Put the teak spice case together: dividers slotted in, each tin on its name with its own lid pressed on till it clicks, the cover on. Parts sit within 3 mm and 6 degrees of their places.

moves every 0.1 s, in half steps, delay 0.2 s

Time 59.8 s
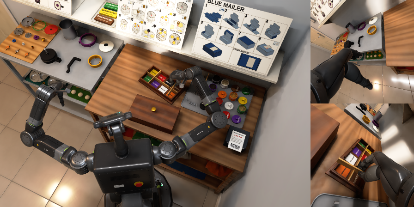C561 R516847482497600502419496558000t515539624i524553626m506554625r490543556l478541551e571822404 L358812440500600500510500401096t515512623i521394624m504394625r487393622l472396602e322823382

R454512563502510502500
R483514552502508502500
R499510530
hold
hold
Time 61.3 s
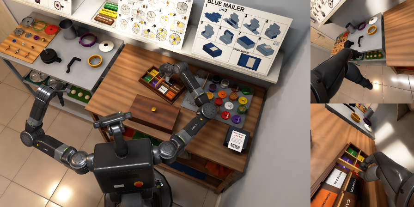C561 R503852497492599506427490567000t514539624i523553626m506554625r490543556l478541551e563824413 L358812440500600500510500401096t515512623i521394624m504394625r487393622l472396602e321823382

R502504496
R504500494
R506498492
R506498492
R500500498496500496500
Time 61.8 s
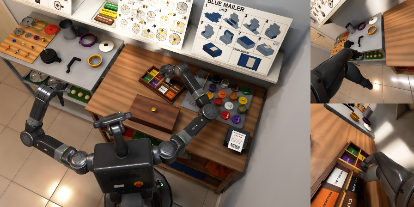C561 R504853496492599507427489568000t514539624i523553626m506554625r490543556l478541551e564824412 L358812440500600500510500401096t515512623i521394624m504394625r487393622l472396602e321823382

R496502504494500492500
R494502504494500492500
R496500502
R498498500
hold
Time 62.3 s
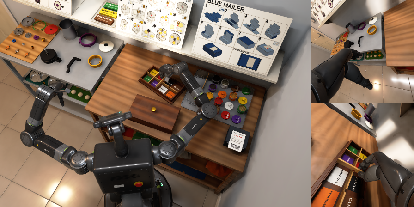C561 R504854497496600503427495568000t514538624i523553626m506554625r490543556l478541551e562823414 L358812440500600500510500401096t515512623i521394624m504394625r487393622l472396602e321823382

hold
hold
R500510498498500498500
R500522498496500498500
R500530500
R500526500
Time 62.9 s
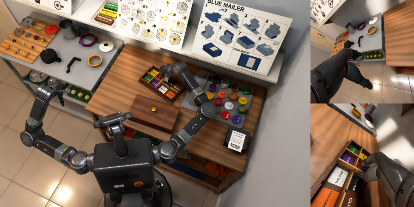C561 R504856497497600502427496568000t514538624i523553626m506554625r490543556l478541551e561824414 L358812440500600500510500401096t515512623i521394624m504394625r487393622l472396602e321823382

R500516498
hold
hold
R500498498t501512496i499493497m500495497
R500496498t500504499i500498499m500498499
Rt500499500i500501500m500501500
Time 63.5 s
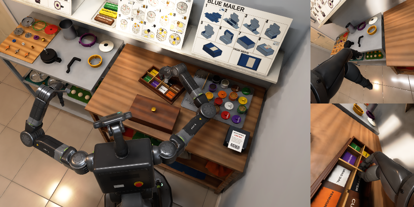C561 R503860497497600502427496568000t514538624i523553626m506554625r490543556l478541551e561826414 L358812440500600500510500401096t515512623i521394624m504394625r487393622l472396602e321823382

R500492498t500499500i499501500m500501500
R502476498t500498500i499502500m500502500
R508460496t500498500i500502500m500502500
R534460493500498500500t500495500i500507500m500506500r500499501l500499501
R564470490500494498500t501496500m500505500r500499504l501498503
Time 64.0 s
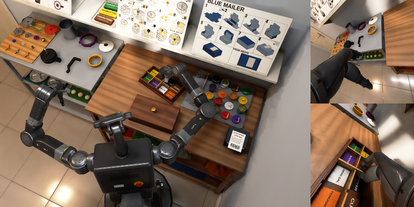C561 R504856497496600502427496568005t514536625i523556626m506556625r490543556l478541551e561824414 L358812440500600500510500401096t515512623i521394624m504394625r487393622l472396602e321823382

R592480489500490498500t501498500l501498505e525490477
R602486485500486498500r500499507e525492475
R609492483498484498500e521496479
R611494483498484498500r500499505l500500502e517498480
R608500485498486498500r500500502e512498486
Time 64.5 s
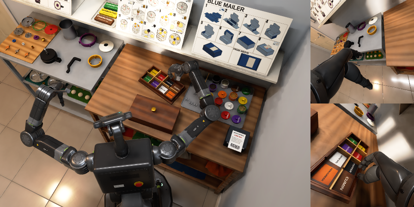C561 R525851494498600501421498561014t515532625i523562626m506561625r490541563l479539556e567822408 L358812440500600500510500401096t515512623i521394624m504394625r487393622l472396602e321823382

R606500485500486498500r500500502l500500502e508496490
R610502485500484498500
R609502483500484498500l500500502
R605506483500484498500
R600508485500486498500
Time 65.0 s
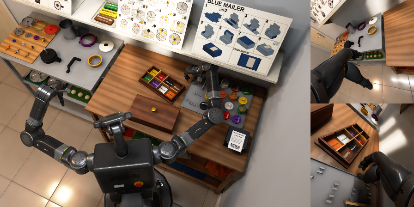C561 R553852490499600500414499551014t515532625i523562626m506561625r490540566l478539558e569822406 L358812440500600500510500401096t515512623i521394624m504394625r487393622l472396602e321823382

R582510488498488498500
R558510492498492498500
R530506495
hold
hold
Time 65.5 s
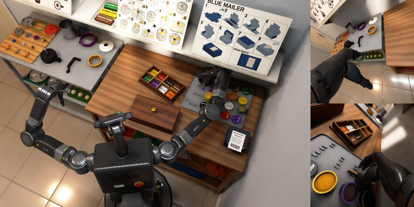C561 R571855487499600500410499543014t515532625i523562626m506561625r490540566l478539559e564819411 L358812440500600500510500401096t515512623i521394624m504394625r487393622l472396602e321823382

R498496498500500498500
hold
R498504496
R496518496
R498528494
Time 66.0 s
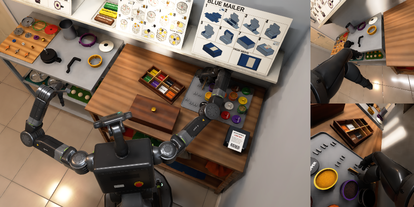C561 R571855487500600500410500543014t515532625i523562626m506561625r490540566l478539559e565819411 L358812440500600500510500401096t515512623i521394624m504394625r487393622l472396602e321823382

R498530496
R498524496
R498510498
hold
R498496498
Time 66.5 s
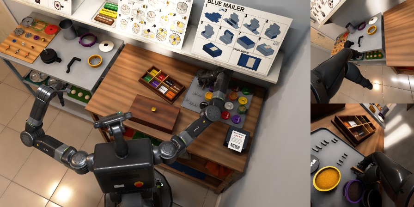C561 R571861487500600499410500543014t515532625i523562626m506561625r490540566l478539559e566823410 L358812440500600500510500401096t515512623i521394624m504394625r487393622l472396602e321823382

hold
hold
Rt500504500i501496500m500498501
Rt500506500i501494500m500495501
Rt500506500i500493500m500495500
Rt500506499i500493499m500494499
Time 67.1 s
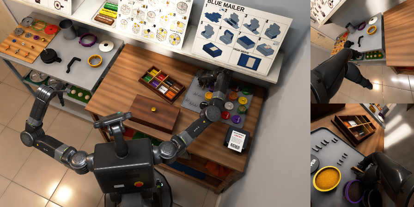C561 R571861487500600500410500543009t515535625i524559626m506560626r490540566l478539559e566823410 L358812440500600500510500401096t515512623i521394624m504394625r487393622l472396602e321823382

Rt500505499i500494499m500494499
Rt500501500i500498500m500494500
Rt501505498i499497499m500499499r500500499
Rt501512496i498495498m500497498r500500497l501500498
Rt502519493i498492497m499495496
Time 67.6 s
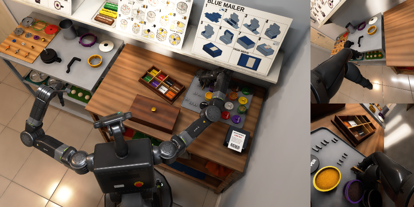C561 R571861487500600500410500543002t515537625i524554626m507554626r490540566l478539559e566823410 L358812440500600500510500401096t515512623i521394624m504394625r487393622l472396602e321823382

Ri498492497m499493496r500500497l501501497
R496488494i498491496r500500497
R490474484l501500498
R473462473502502500500r500500497l500500498e535496457
R449460461502506500500l500500498e550498435
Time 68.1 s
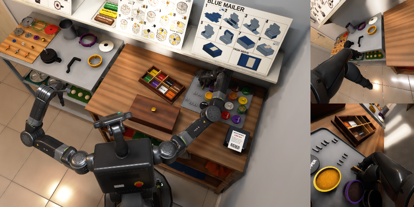C561 R570860486500600500410500543000t515539624i524554626m506554625r490540562l479540556e567823408 L358812440500600500510500401096t515512623i521394624m504394625r487393622l472396602e321823382

R425464454502510502500r500500497l500500498
R401466457500512504500
R389468467502514506500r499501497l500501498
R381472477502516504500
R380478483502516504500
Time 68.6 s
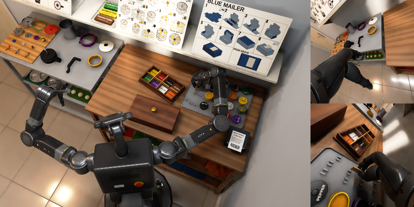C561 R551851477499600501413499550000t515539624i524553625m506555625r490540558l479540553e577823393 L358812440500600500510500401096t515512623i521394624m504394625r487393622l472396602e322823383

R378480491502514506500e496494508
R378486495502514506500r500501499l500501499
R378490497502514504500
R384498499502514504500
R410510499502512504500
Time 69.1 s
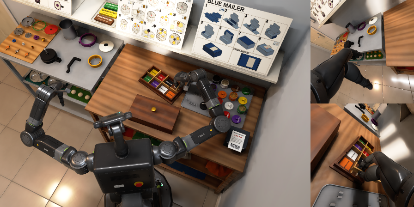C561 R524848475496600503420495560000t515539624i524553625m506555625r490542556l478541551e577822394 L358812440500600500510500401096t515512623i521394624m504394625r487393622l472396602e322823382

R438516500502508502500
R472512499
hold
hold
R500498498
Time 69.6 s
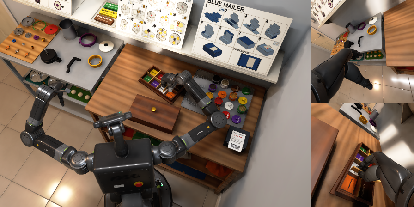C561 R507850476495600504425494565000t515539624i524553625m506555625r490542556l478542551e574823400 L358812440500600500510500401096t515512623i521394624m504394625r487393622l472396602e322823382

hold
R500498498502502502500
R500500496502504502500
R502502494502506502500
R500506494502506502500
R500510496502504502500
